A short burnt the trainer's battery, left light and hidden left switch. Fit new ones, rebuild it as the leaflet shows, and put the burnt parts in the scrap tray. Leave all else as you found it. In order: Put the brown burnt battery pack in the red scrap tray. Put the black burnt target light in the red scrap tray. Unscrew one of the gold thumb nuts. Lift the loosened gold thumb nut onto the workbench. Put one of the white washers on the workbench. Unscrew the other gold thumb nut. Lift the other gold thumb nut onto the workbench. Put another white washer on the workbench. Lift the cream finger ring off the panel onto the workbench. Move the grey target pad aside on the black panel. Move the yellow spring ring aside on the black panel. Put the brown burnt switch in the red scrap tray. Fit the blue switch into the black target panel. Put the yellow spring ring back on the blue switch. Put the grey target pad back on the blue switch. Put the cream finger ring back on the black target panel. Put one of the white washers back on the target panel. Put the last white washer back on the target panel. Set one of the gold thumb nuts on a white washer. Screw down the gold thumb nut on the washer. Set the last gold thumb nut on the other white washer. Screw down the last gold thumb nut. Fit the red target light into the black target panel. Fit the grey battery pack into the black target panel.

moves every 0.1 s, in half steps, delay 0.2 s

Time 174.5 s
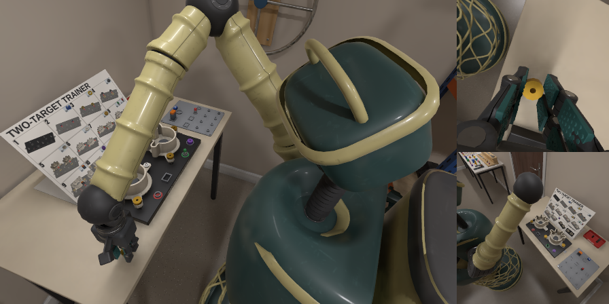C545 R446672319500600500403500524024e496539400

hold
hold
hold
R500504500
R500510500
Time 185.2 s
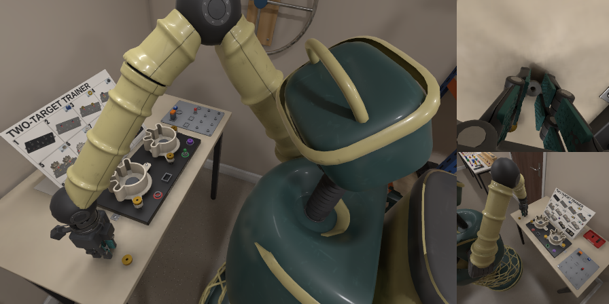C545 R429678323500600500506500600018e495533371

R500506500e496502499
Re498500500
hold
hold
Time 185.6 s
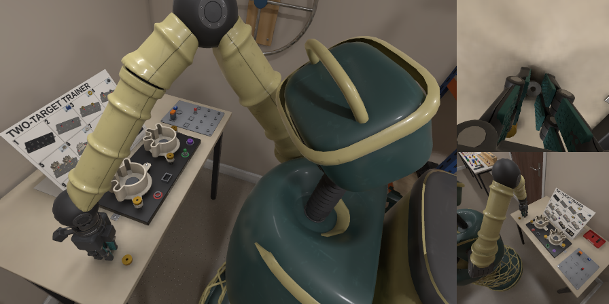C545 R429680323500600500506500600018e494534371

R500502500500500500514
R500502500500500500513
hold
hold
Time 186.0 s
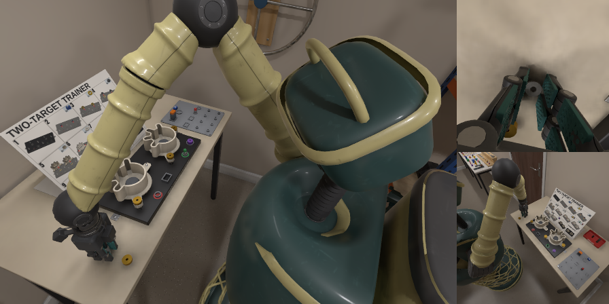C545 R429680323500600500506500600031e494533371

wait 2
R500494500
R500484502500502500500
R501468504500506500500
R504458509500512500500
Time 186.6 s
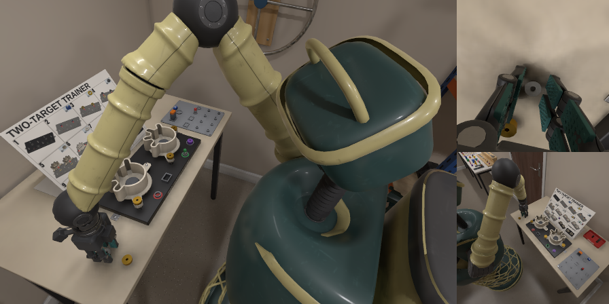C545 R429680323500600500506500600031e494533371

R510450522500532500500e544468506
R516446533500552500503e555460498
R519442540500560500500e563458491
R519444540500562500500e562460485
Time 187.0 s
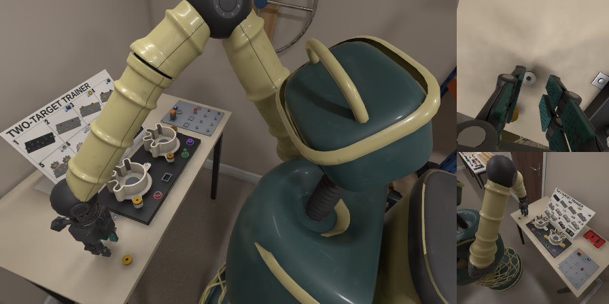C545 R430671326500600500519500598031e501528372

R516454537500562498500e551470497
R514466537500562498500e537480507
R516480537500562498500e531482497
R516488535500560500500e526486503
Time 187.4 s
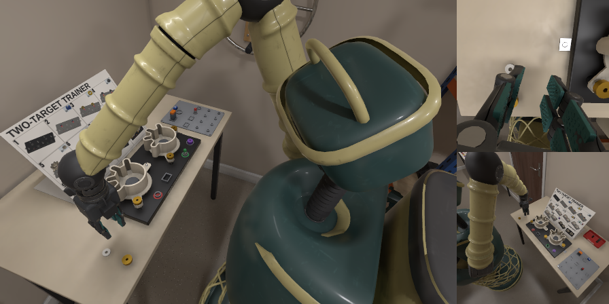C545 R434659334500600500562500579034e514520370

R515490531500560500500e525488496
R512488535502560500500e526486482
R514488533502562498500e523488494
R514490533500562500500e523490494
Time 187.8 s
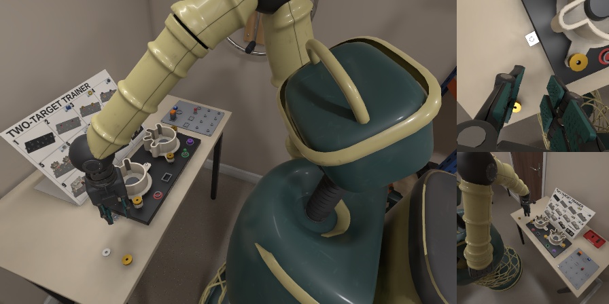C545 R437656342500600499591501542034e521516371

R514490535500560500500e523490496
R514490533500560500500e521490496
R513494529500560500500e519492497
R512498526500560498500e513496494
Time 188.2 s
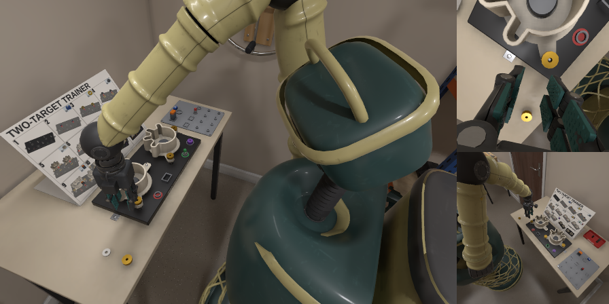C545 R440653350500600500600500495034e526514369

R507502519500562498500e505498493
R505506515502562500500e502498488
R506508513502560500500e501498470
R506512511500558500500
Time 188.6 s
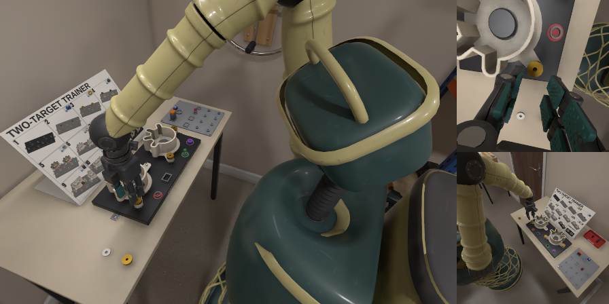C545 R443653356500600500587500450034e529512369

R505524507500550500500
R502534502500540500500
R500528502500526500500
R500518500500516500500
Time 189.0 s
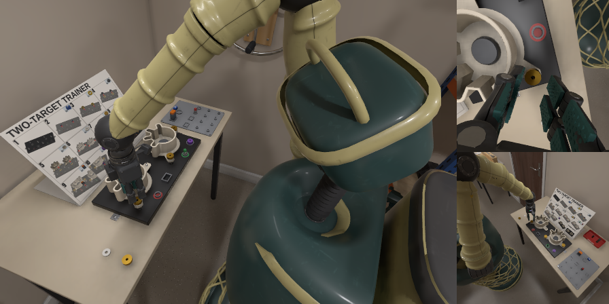C545 R444656358500600500557500418034e528513360

R502508500
hold
R500500500
hold
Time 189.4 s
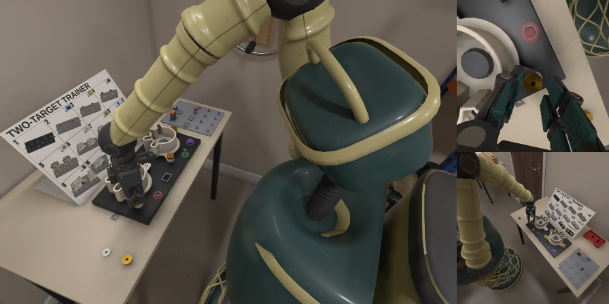C545 R444661358500600500545500411034e525514356

hold
R500504500
R500510500
R500516500
R500520500
R500516500
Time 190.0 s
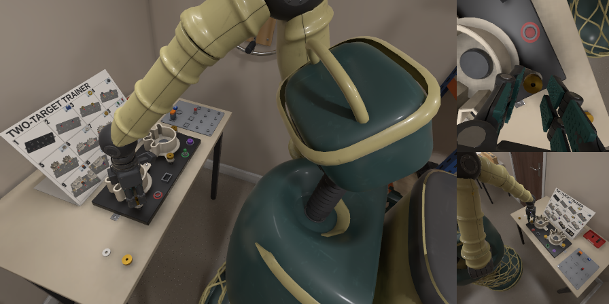C545 R444662358500600500545500411034e523515356

R500510500
hold
hold
hold
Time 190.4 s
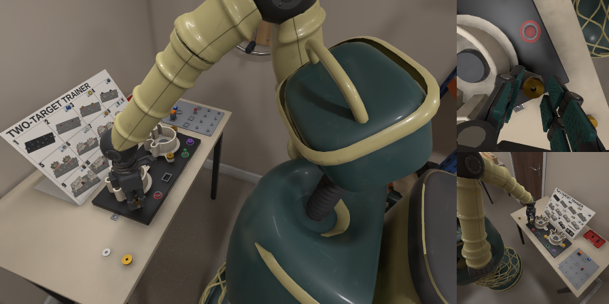C545 R444665358500600500545500411034e521516356

R500500498500500500466
hold
hold
hold
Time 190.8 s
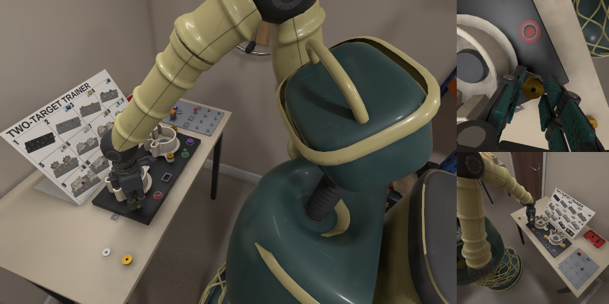C545 R444666358500600500545500411026e521516356

R500498500500492500500
R498498500500478500500e501498527
R498496500500462500500
R498496500500452500500
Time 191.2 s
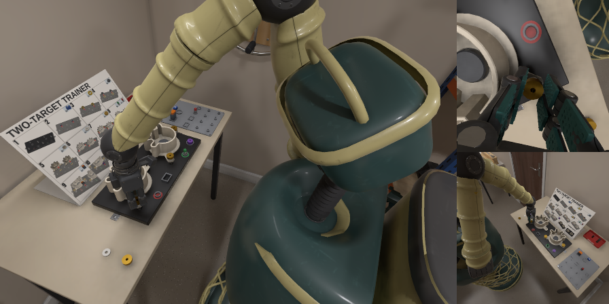C545 R444666358500600500549500413024e521516356

R498496500500440500500
R498496500500424500500e499502575
R498496500498414500500
R500496500498412500500
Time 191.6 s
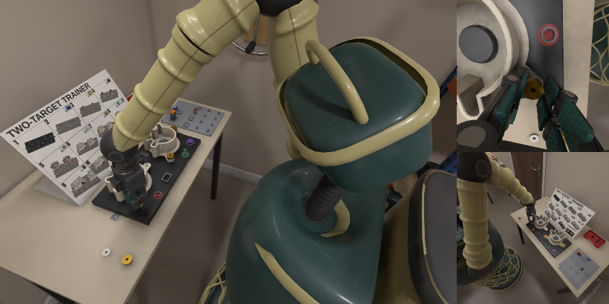C545 R444666358500600501580500440024e521516365

R500496500498412500500e496514591
R498496500498412500500
R498496500498412500500e494522592
R498496500498412500500
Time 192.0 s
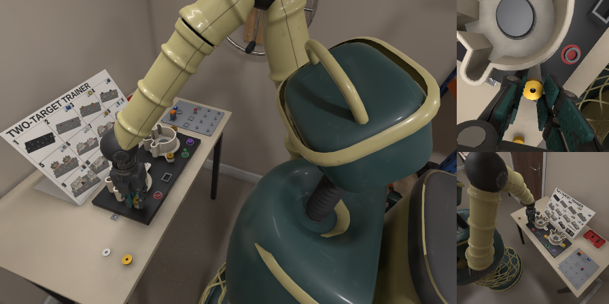C545 R444666358500600501600500503024e520518383

R498496500498412500500e492532592
R498496500498414500500
R498496500498414500500e491540586
R498496500498412500500
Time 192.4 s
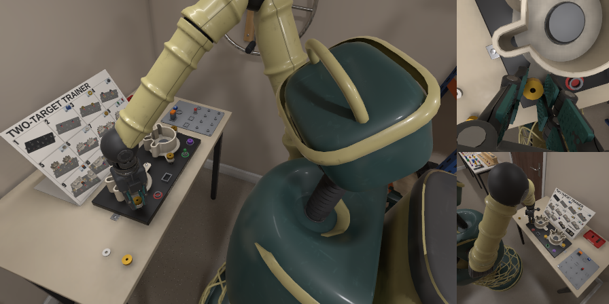C545 R444666358500600501576500565024e518523401

R498498500498412500500e490546579
R498498498500412500500e488548577
R498498498500412500500
R498498500498414500500
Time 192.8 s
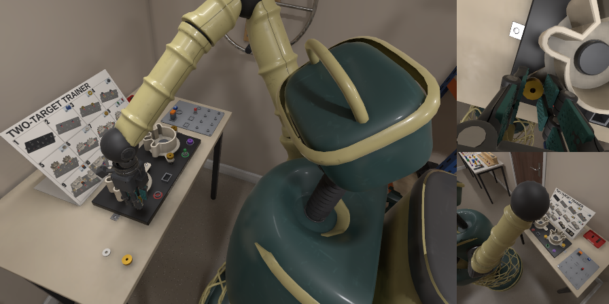C545 R444666358500600501519499598024e516532418

R498498500498414500500e491552563
R498498500498412500500
R498498498498412500500e489552553
R498498498498412500500
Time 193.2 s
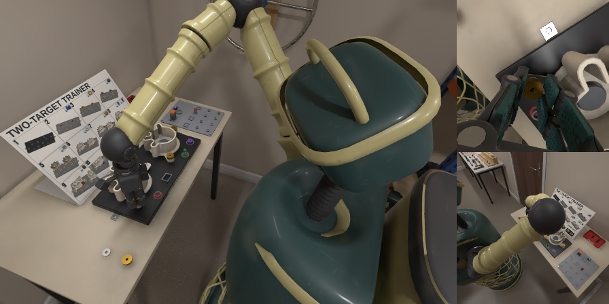C545 R444665358500600501454499589024e514542432

R498498500498412500500e490552547
R498498500498412500500
R498498500498412500500e489550539
R498498500500414500500e489550537
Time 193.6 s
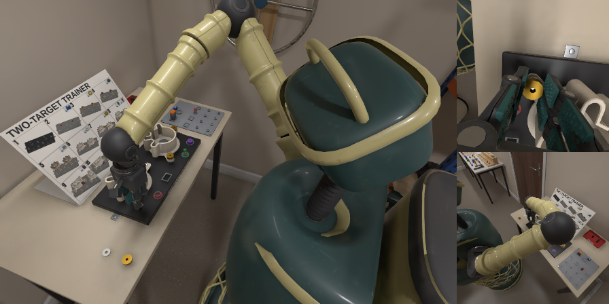C545 R444665358500600500408500540024e511553442

R498498500500414500500
R498498500500412500500e491544527
R498498500500412500500
R498498500500412500500e492540523
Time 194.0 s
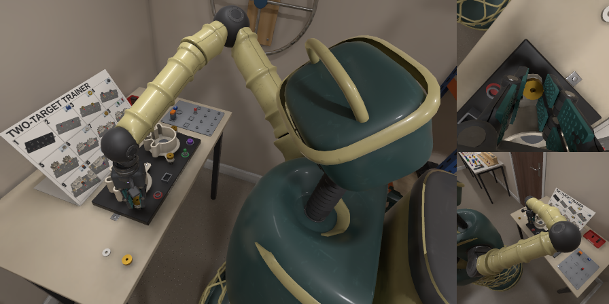C545 R444665358500600500403500475024e509563449

R498498500500412500500
R498498500500412500500e491540519
R498498500500412500500
R498498500500412500500e491536515
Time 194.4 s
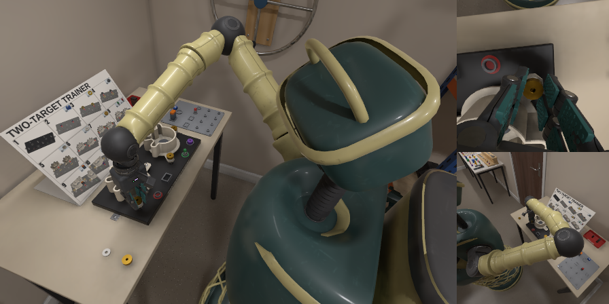C545 R444665358500600500448500415024e507574456

R498498498500414500500
R498498498500412500500e492536513
R498498498500420500500
R498498498500434500500e492528509
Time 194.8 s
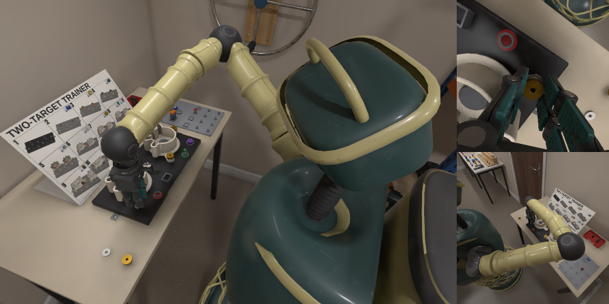C545 R444665358500600500503500400024e506580458

R498500498500456500500
R498500498500482500500
R498500498500496500500
hold
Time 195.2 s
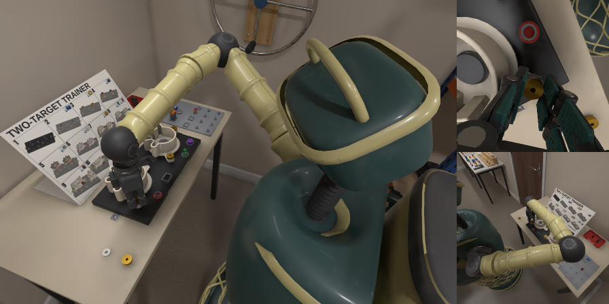C545 R444665358500600500544500410024e504586460

hold
R498500498500500500514
R498500498500500500506
hold
hold
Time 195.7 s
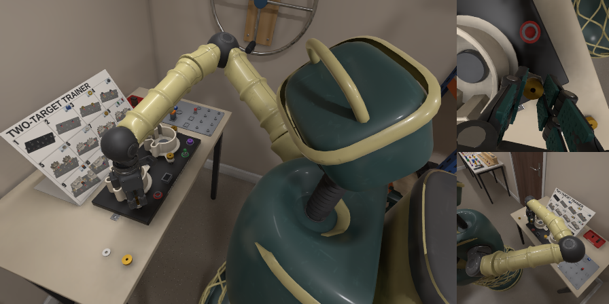C545 R444665358500600500545500411027e504586460

hold
hold
R500500500500510500500
R500500500500524500500
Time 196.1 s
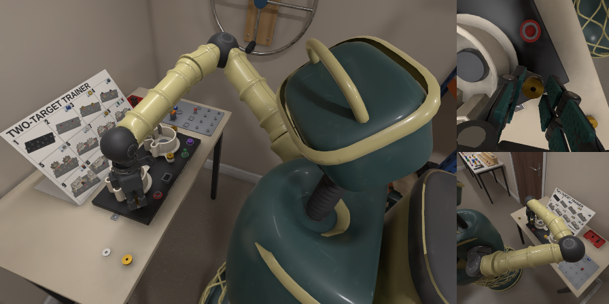C545 R444665358500600500545500411031e504586460

R500500500500538500500
R500500500500550500500e503484494
R500500498500566500500
R500500498500584500500e506468487
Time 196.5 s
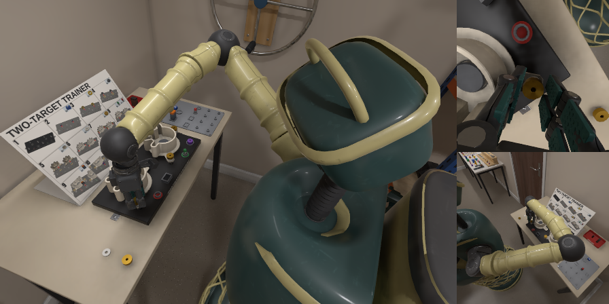C545 R444666358500600500524500403030e505583459

R500498500500594500500e507468485
R500498500500598500500
R500500500500598500500e507460481
R500498498500598500500
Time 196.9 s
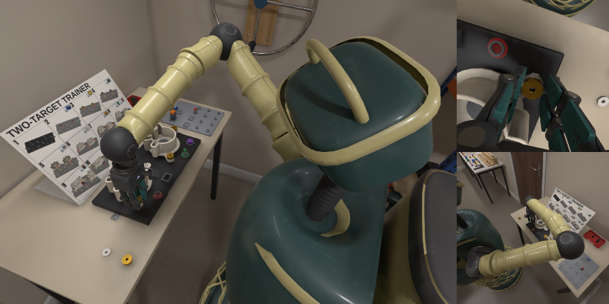C545 R444666358500600500460500408030e506577457

R500498500500598500500e510458477
R500498500500598500500
R500500500500598500500e510458475
R500498500500598500500
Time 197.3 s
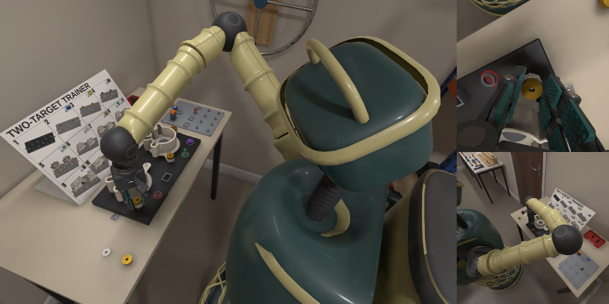C545 R444666358500600500408500461030e508568452

R502498500500598500500e510454469
R500498498500598500500
R500500498500598500500e509450459
R500500500500598500500
